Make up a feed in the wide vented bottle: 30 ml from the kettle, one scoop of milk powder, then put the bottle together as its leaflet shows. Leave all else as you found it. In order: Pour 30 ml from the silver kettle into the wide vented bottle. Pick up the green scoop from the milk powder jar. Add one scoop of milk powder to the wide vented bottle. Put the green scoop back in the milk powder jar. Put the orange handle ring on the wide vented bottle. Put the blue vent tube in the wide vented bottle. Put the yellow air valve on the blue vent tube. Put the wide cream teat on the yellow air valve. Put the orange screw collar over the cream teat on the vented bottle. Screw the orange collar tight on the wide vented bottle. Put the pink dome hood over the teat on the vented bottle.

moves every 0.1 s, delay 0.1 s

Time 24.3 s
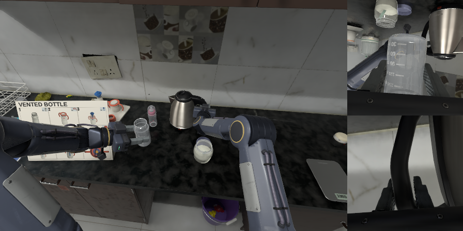C543 R546650434523525594403501523026e552583322 L472624358582538543454500589056e424540284 E507543

hold
hold
hold
hold
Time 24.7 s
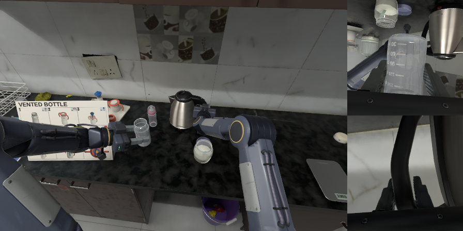C543 R546650434523525594403502523026e552583322 L472624358582538543454500589056e424540284 E507543

hold
R502498499
hold
hold
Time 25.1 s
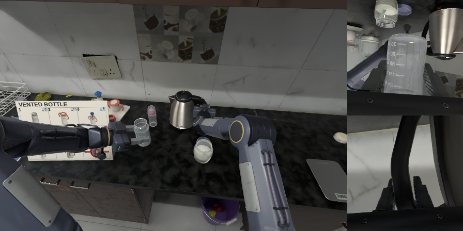C543 R546650434523525594403502523026e552583322 L472624358582538543454500589056e424540284 E507543

R501492500501500505500
R501486501503500508500
R500478502504501511500
R499473501505501513500
